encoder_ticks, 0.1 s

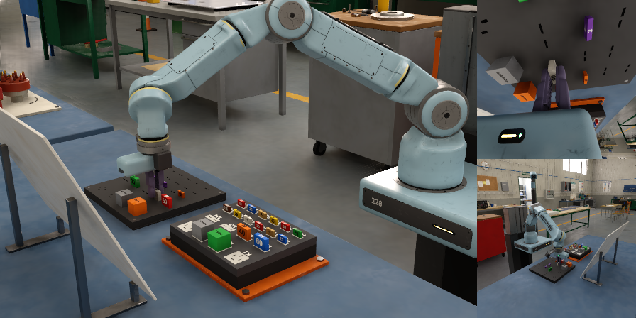R joints 32 54 17 71 -35 68 -122, 644 -254 38, 0 0 -100, -100 0 0, 8. Torso joints 510. Base. Camera 1204 792 537, -56 -75 -35, -80 60 -2
2413,2658,2238,2856,1653,2817,660,8,510,0,0,2048

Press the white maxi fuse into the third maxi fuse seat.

2411,2644,2239,2851,1651,2840,652,0,510,0,0,2048
